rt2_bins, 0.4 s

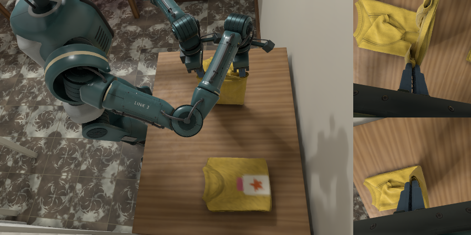R 529 -270 191, 10 -8 -99, -43 -90 3, 3. L 401 -208 191, 12 -10 -99, -42 -91 4, 4. Base. Camera 242 -719 921, 2 46 -89, 93 -34 -16

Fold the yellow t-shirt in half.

0 134 141 122 125 127 128 255 134 141 122 125 128 126 255 128 128 128
